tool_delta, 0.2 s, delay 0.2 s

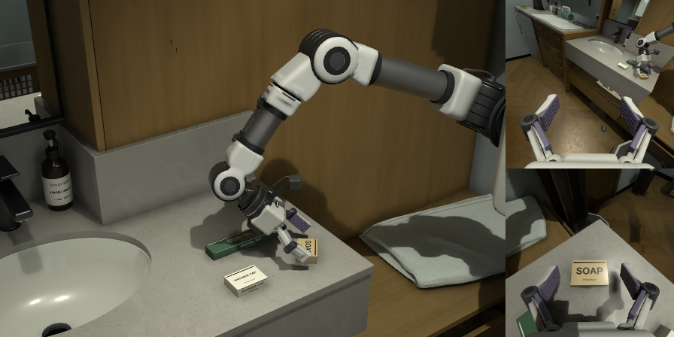R 107 874 1248, 75 67 -4, -5 0 -100, 96. L 379 683 741, -89 34 29, 26 -13 96, 96. Camera 1764, 0 49 87, 100 1 0

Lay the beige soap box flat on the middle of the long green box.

R491501507500500499500 L500500500500500500500
